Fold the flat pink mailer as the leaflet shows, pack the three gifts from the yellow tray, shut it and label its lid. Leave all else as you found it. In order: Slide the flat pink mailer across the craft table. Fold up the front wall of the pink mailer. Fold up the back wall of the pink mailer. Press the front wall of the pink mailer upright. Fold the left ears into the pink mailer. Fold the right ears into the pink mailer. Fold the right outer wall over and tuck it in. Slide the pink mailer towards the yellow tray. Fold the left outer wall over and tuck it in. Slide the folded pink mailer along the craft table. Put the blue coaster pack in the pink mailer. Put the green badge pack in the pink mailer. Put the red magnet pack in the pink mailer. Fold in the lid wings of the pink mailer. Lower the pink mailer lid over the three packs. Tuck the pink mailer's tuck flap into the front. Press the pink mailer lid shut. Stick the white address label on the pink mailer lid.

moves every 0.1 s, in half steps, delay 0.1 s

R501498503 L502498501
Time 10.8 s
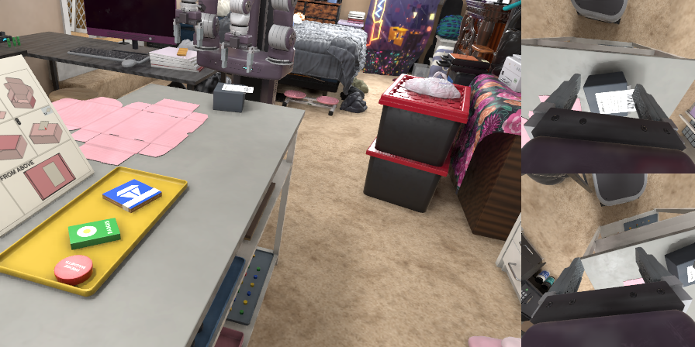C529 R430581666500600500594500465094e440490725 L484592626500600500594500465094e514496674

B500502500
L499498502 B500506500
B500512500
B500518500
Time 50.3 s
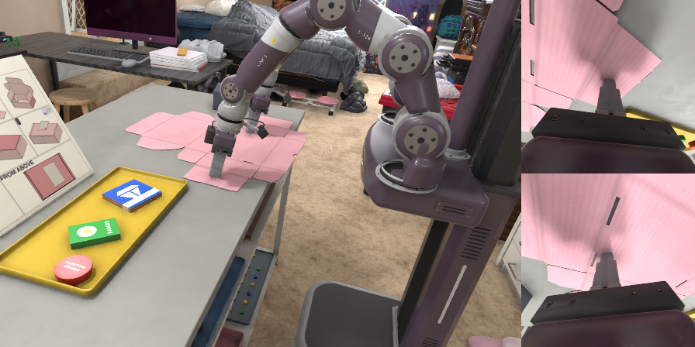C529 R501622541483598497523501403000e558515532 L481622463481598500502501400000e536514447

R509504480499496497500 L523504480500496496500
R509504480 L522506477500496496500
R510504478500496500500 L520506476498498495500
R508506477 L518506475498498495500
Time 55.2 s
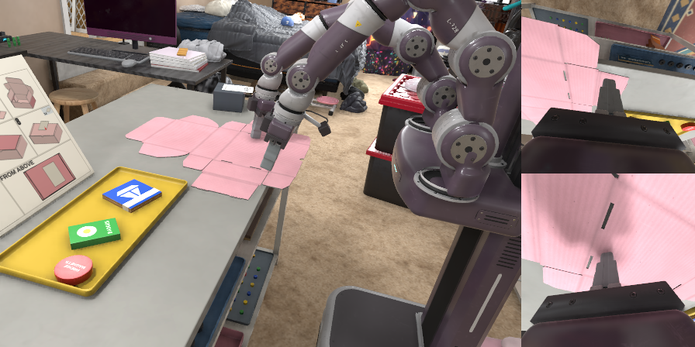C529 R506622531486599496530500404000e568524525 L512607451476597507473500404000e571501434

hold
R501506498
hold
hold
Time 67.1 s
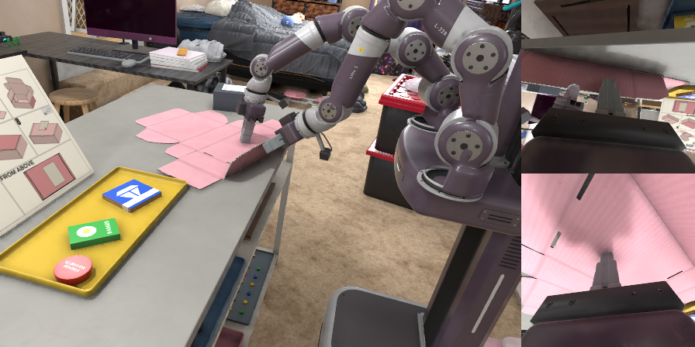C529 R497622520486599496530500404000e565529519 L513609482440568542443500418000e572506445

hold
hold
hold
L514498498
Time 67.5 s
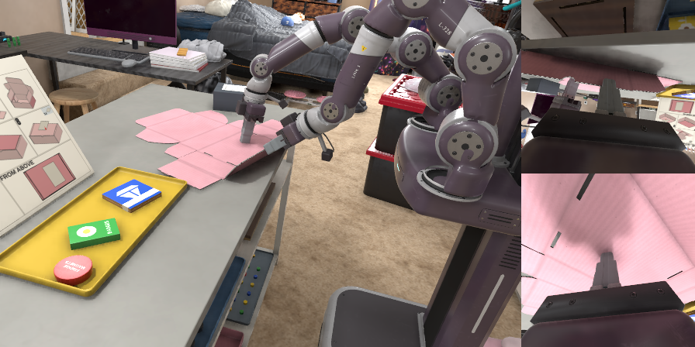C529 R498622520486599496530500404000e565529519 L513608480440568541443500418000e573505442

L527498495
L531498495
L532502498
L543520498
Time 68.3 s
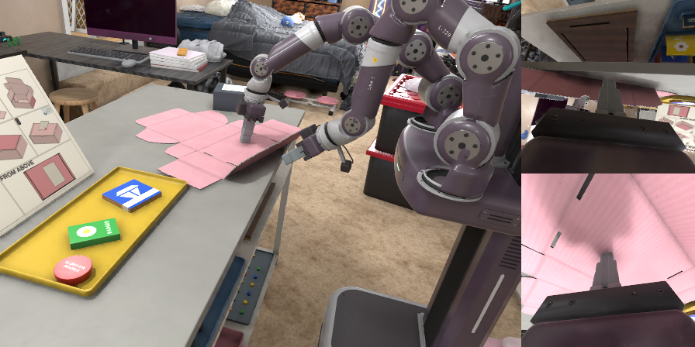C529 R498622520486599496530500404000e565530519 L526615480440568541443500418000e575508446

L509524513
L506514507
L504504502
hold
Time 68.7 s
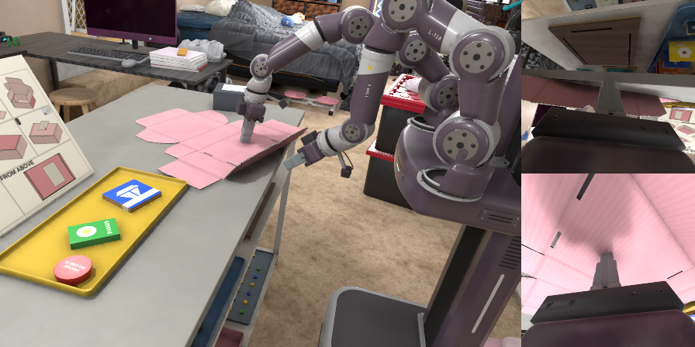C529 R498622520486599496530500404000e565529519 L527620482440568541443500418000e572512450

hold
L458486500
L418476496
L423476481
L446478470
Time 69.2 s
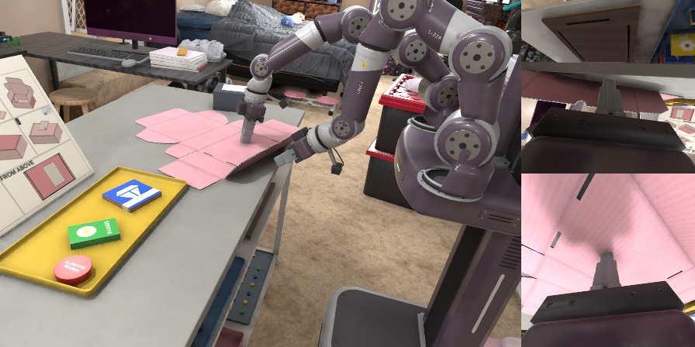C529 R498622520486599496530500404000e565530519 L518617482440568542443500418000e569511447

L461480475
L469484485
L477488498
L480488510
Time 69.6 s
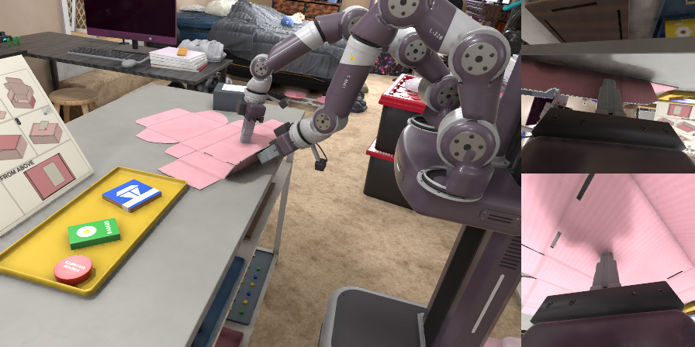C529 R498622520486599496530500404000e565529519 L509613477440568542443500418000e567509442

L482490516
L481492517
L480494515
L481498513
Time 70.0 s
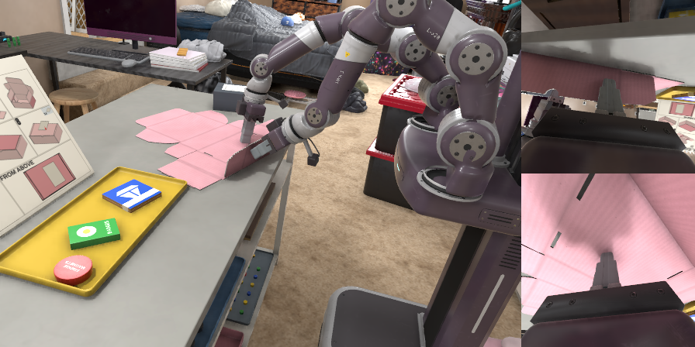C529 R498622520486599496530500404000e565529519 L504612479440568541443500418000e566509443

L481500513
L481502513
L481504513
L480506515
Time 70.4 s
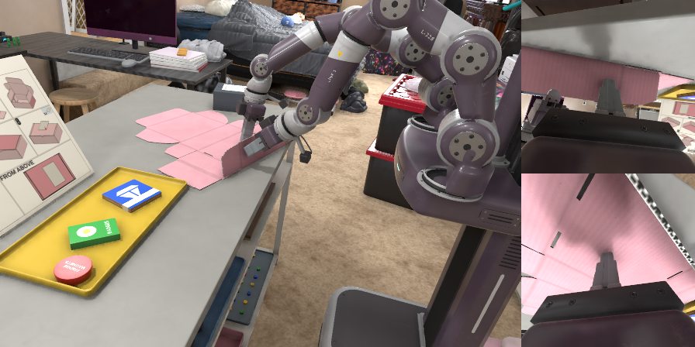C529 R498622520486599496530500404000e565529519 L500612482440569541443500418000e564511444

L479502517
L475496519
L474494521
L475496519
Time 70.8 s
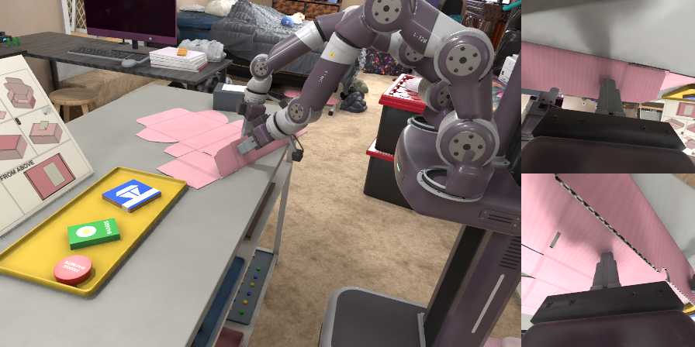C529 R498622520486599496530500404000e565529519 L495612486440569541443500418000e561513446

L482504516
L485508513
L492506507
hold
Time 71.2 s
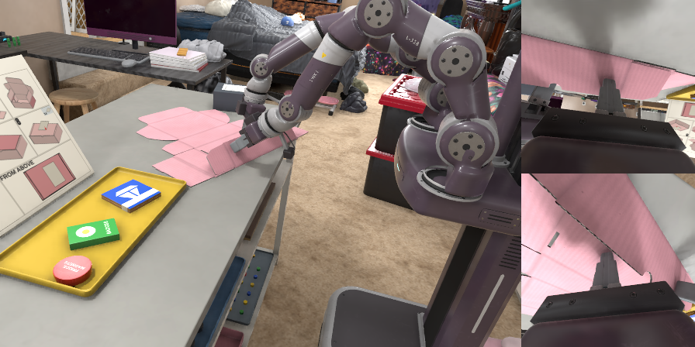C529 R498622520486599496530500404000e565529519 L490613489440568541443500418000e559516448

hold
L512494494
L525490485
L540492477
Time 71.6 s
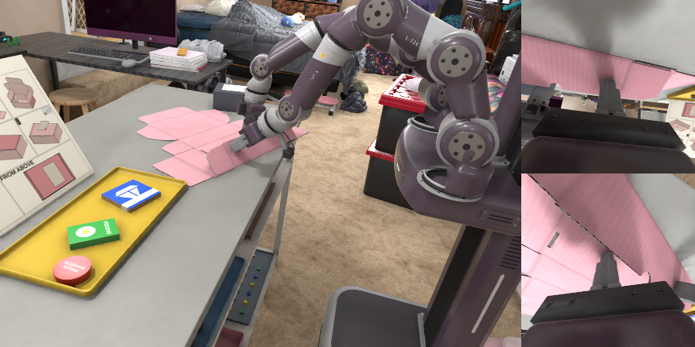C529 R498622520486599496530500404000e565529519 L491613489440568541443500418000e559515448

L545498475
L541498475
L536496475
L534498476
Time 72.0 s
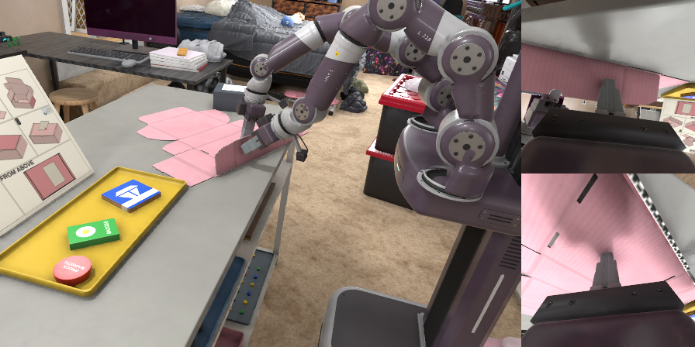C529 R498622520486599496530500404000e565529519 L499611483439568541443500418000e564511445

L533500478
L533506478
L530510479
L519506487
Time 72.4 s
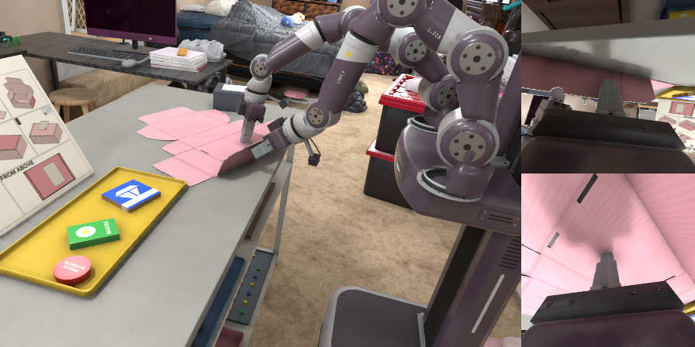C529 R498622520486599496530500404000e565529519 L506612478440568541443500418000e567509442

L508502497
hold
hold
R505490498500500500514 L514488480
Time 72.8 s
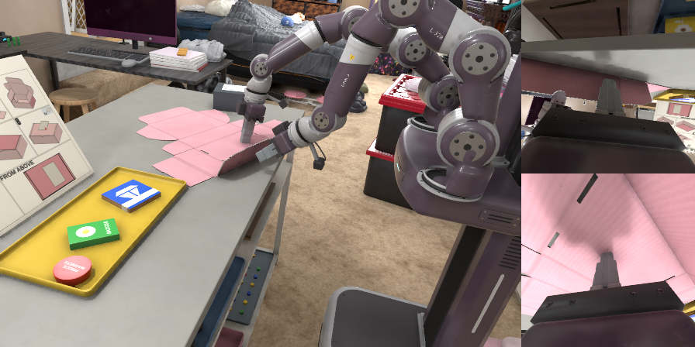C529 R498622520486599496530500404000e565529519 L508613477440568541443500418000e567509442

R508476497500500500510 L525476457
R507464499 L531470448
R507460499500500500507 L528470449499502502514
R510450494 L512476461497512507506
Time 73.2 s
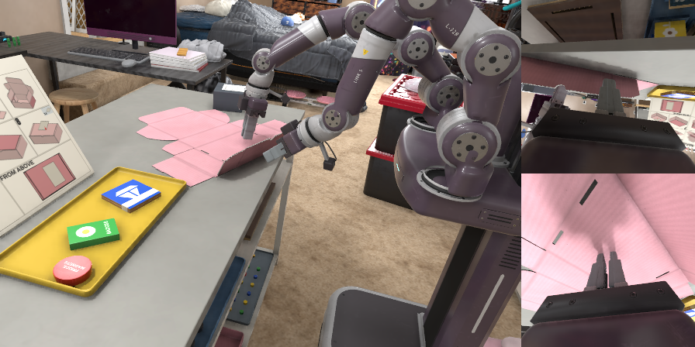C529 R499617520486599496530500404011e567526518 L513608468440568542443500418000e572505437

R513440491500500500508 L493482472494524513494
R516440490 L486484478492528516500
R516446485500498500500 L487484481491530518503
R517466468506488501500 L486482482491530518500
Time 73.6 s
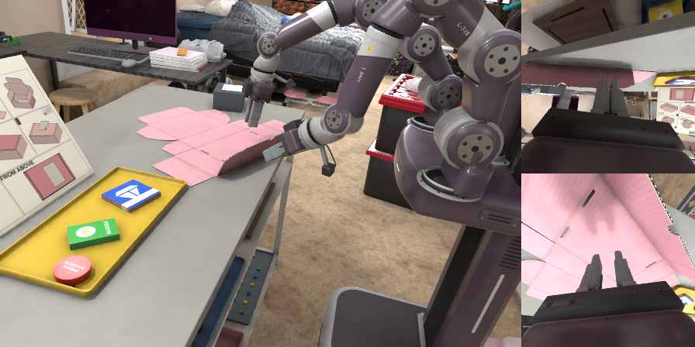C529 R501605518486599496530500405025e571519517 L512604462441564549430490430008e572503430

R519486451513476500504 L486482482490530515504
R519498442515470501500 L489484481490530515500
R519498442515470501500 L487484481492528516500
R517498446515470501500 L487484481492528516500
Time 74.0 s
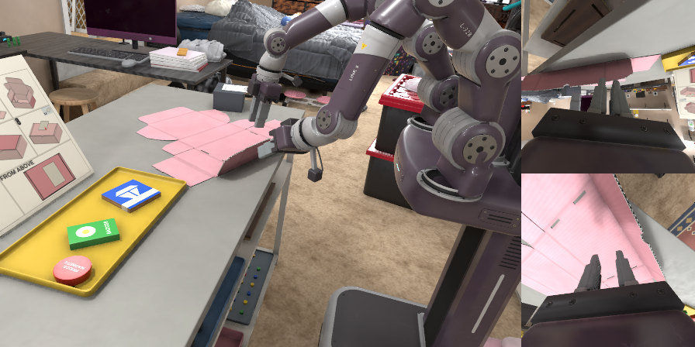C529 R505602507485599503547509412029e575515511 L509601458446561558417476449012e570503424

R514498451515470501504 L488484479491530518505
R514498451515470501500 L488484479491530518500
R513496449514470502503 L488482479492530516503
R514496447516470503500 L490484480492530516500
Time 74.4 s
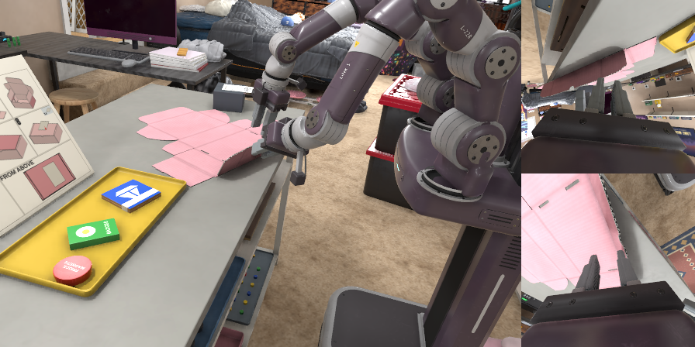C529 R508602496483598511565520427036e577513503 L506597453453558566412462471020e568503419

R514500451515472501500 L488482483493528519503
R508514475509484500500 L485484490497526521500
R499530497 L481488498500526524503
R494536508 L479488503501524525500
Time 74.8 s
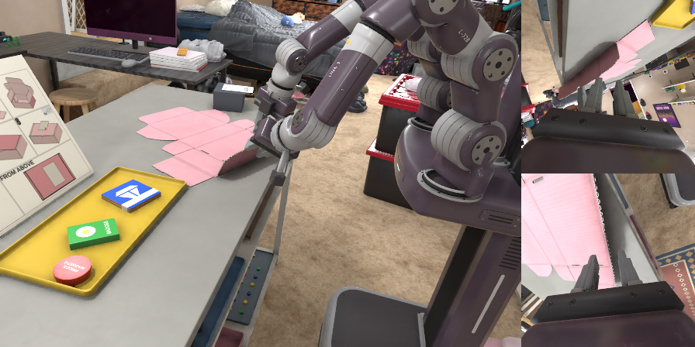C529 R510604488480596517576526440036e579514496 L502594450459554573415448492026e565505415

R491536509 L479488503503524526503
R492534507 L482486500503524526500
R495534506 L483486499503524526503
R495532506 L482486500503524526500
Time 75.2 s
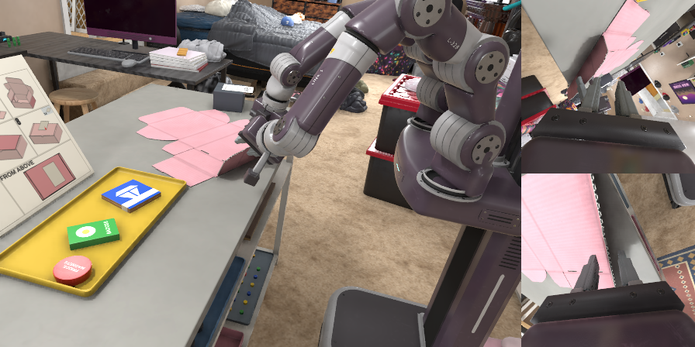C529 R507612489480597517576526440036e575519496 L497592450465546582426433506032e559509412

R495532506499500502464 L482486500503524526503
R497520505 L480488500503524526500
R501504503 L480488500503524526503
L483488499503524526500
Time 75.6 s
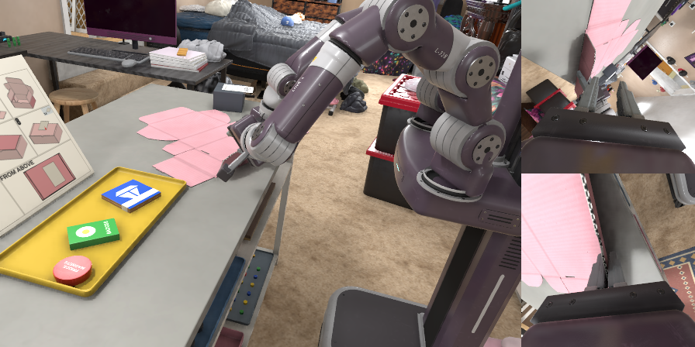C529 R506617490479596517575526440007e572522496 L493589450473538589443419517038e553515409

L483488499503524526500
L482488500503524526500
L482488500503524526505
L482490500503524526500
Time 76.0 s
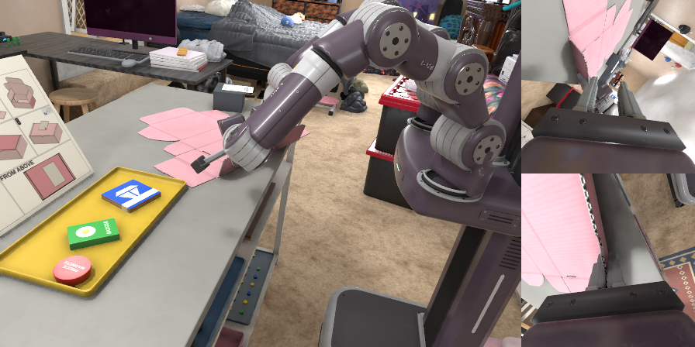C529 R506617490479596517575527440007e573522496 L488587449484532593464410524043e548521408

L482490500504524524503
L482490500504524524500
L485492499504522524500
L493494501503512517500
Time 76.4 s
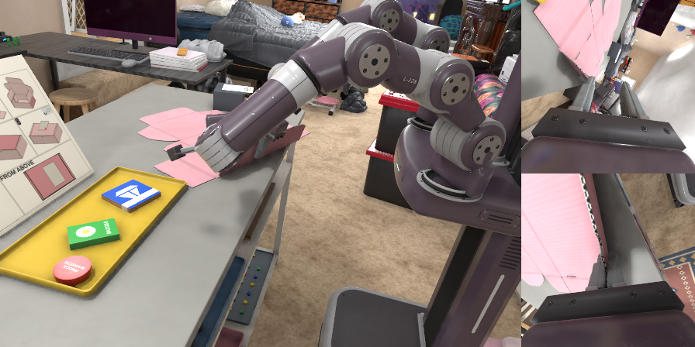C529 R506617490479596517575527440007e573522496 L484585449497527596487405527046e542529406

L499496502
L502496501500500500500
L502498501
hold
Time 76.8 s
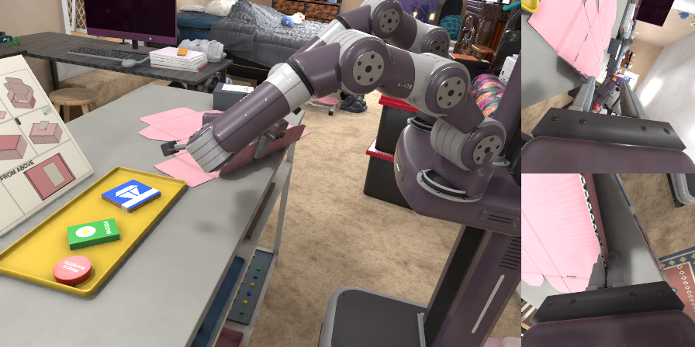C529 R506617490479596517575527440007e573522496 L483585449499526596492404526046e540532406

hold
hold
L504496502
hold
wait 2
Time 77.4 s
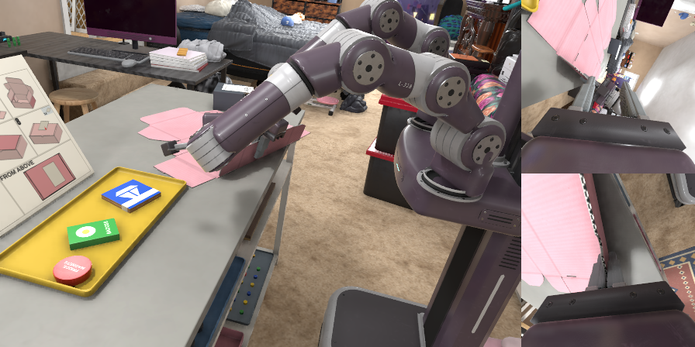C529 R506617490479596516575527440007e573522496 L483585449499526596492404526046e540532406

R505490503496500503500
R508478502491500505500 L503498504
R509472500489500508500
R507474499489500510500
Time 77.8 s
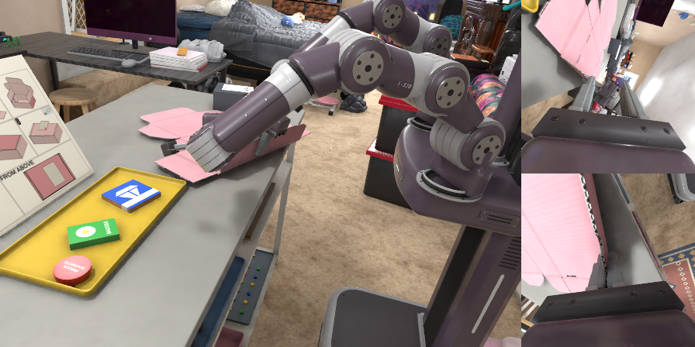C529 R507615490477596513575526439007e574520497 L483585449499526596492404526046e540532406

R506476501487500509500
R506480501488500507500
R514488504491492505500 L502498501
R521496508495482502500
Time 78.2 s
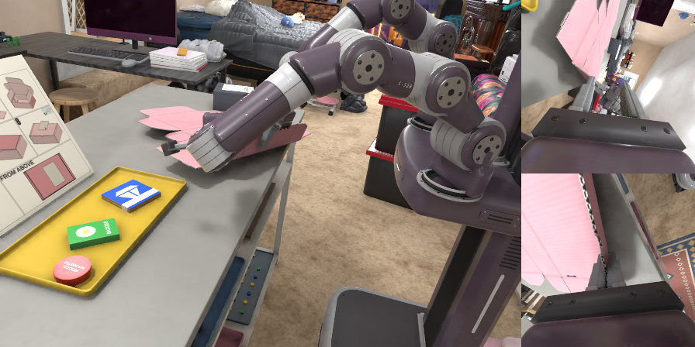C529 R508610490471596505574526438007e579514500 L483585449499526596492404526046e540532406

R521498512496476503500
R520498514496474503500
R517496515497476501500
R517496515497476501500
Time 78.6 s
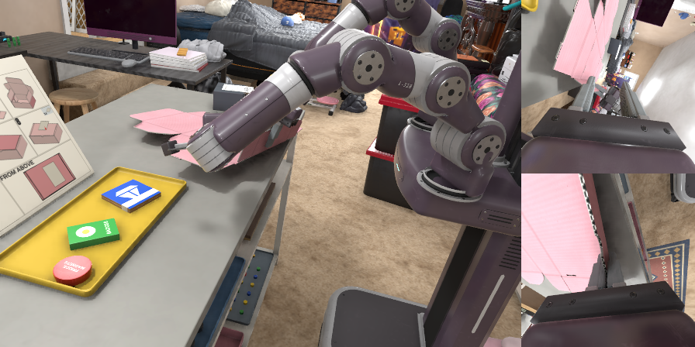C529 R513610493470595499584526453007e582511503 L483585449499526596492404526046e540532406

R519498516497476501500
R518498518498476499500
R518496518496476498500
R518498518497476501500
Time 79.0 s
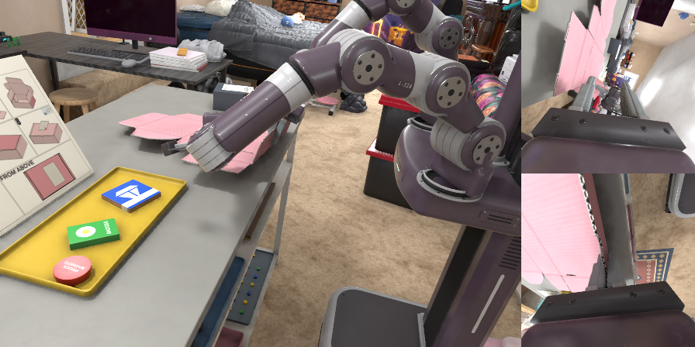C529 R516610496471595492592526470007e584509507 L483585449499526596492404526046e540532406

R517496519497476501500
R517496521498476499500
R517496521498476499500
R517496521498476499500
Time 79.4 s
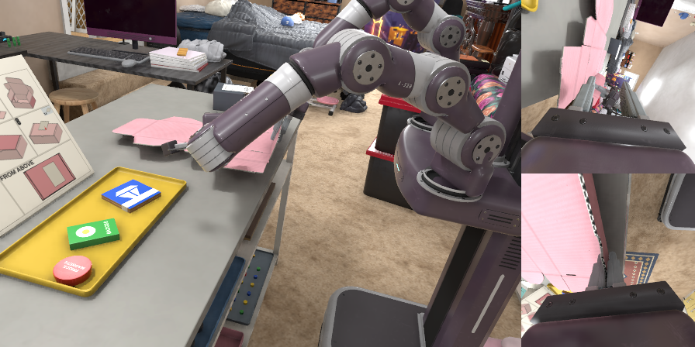C529 R519609500473595485596526488007e586507511 L483585449499526596492404526046e540532406

R515498520498476499500
R512496521498476499500
R511496523497476501500
R511498523498478499500
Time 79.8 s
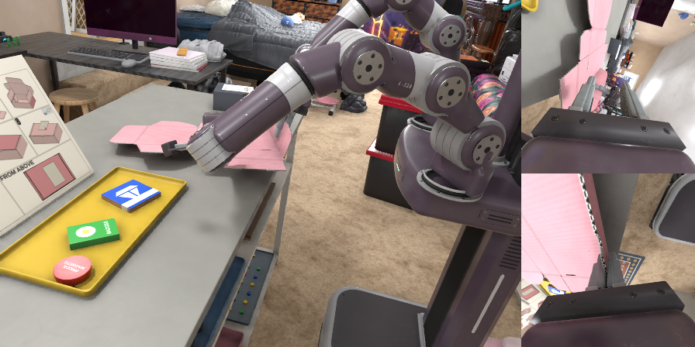C529 R522609505476595479597525506007e587507515 L483585449499526596492404526046e540532406

R509498522498478499500
R508500521498478499500
R507500514498486499500
hold
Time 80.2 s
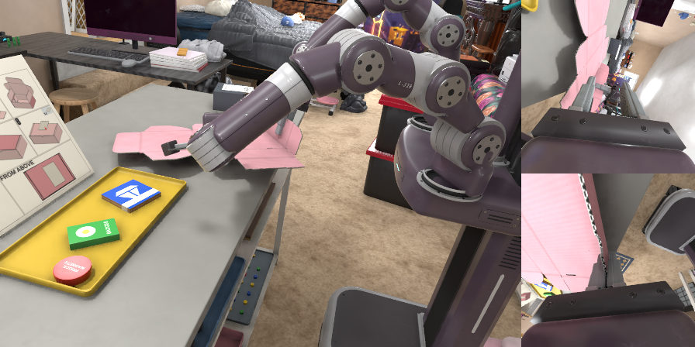C529 R523609509480595476594526522007e587508518 L483585449499526596492404526046e540532406

hold
hold
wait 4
R504498500496498498500 L497516512502500501503
L492536523504500502496
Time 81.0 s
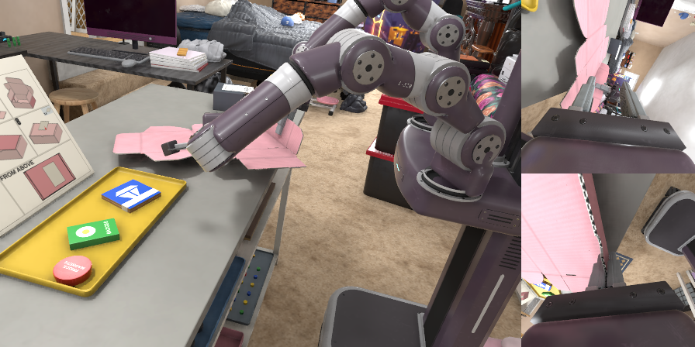C529 R524609510480595475594525523007e587508519 L483585449499526596492404526046e540532406

L488544525504500500500
L486544524504502500497
L485546526504502502500
L484544524504500502500
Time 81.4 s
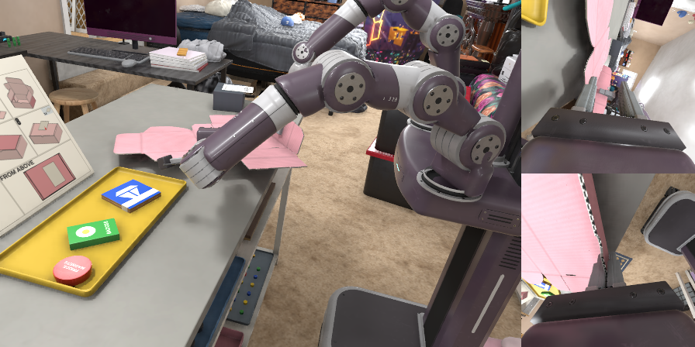C529 R524609510481595475594525523007e587508519 L480596454500523597493403523040e536541408

L491536514
L501528503
R503500499 L503522499
L502522501
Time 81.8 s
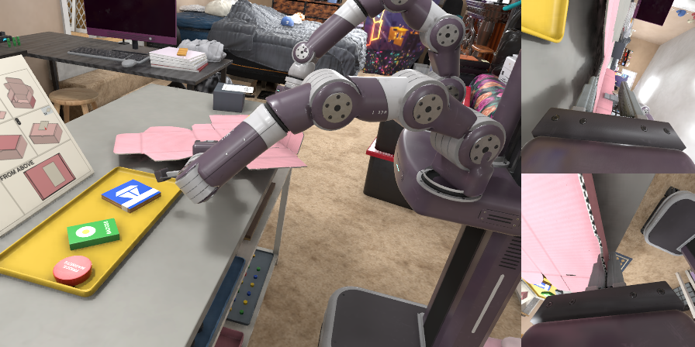C529 R524609510481595475594525523007e587508519 L478604457500522598493403522040e533549410

L500516518
L501510536
L501506545
L503506546
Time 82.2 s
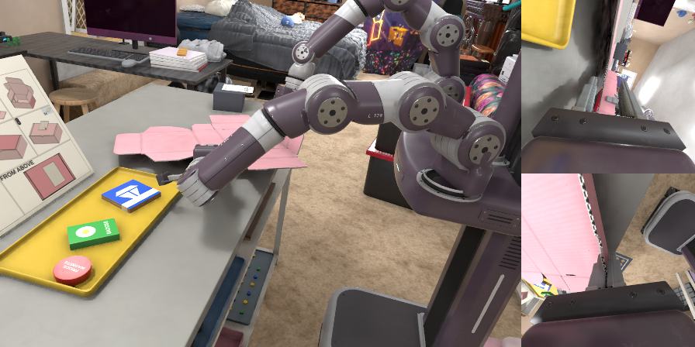C529 R524609510481595475594525523007e587508519 L478607462500522598493403522040e532552412

L502508543
L501510540
L500508542
L501506540
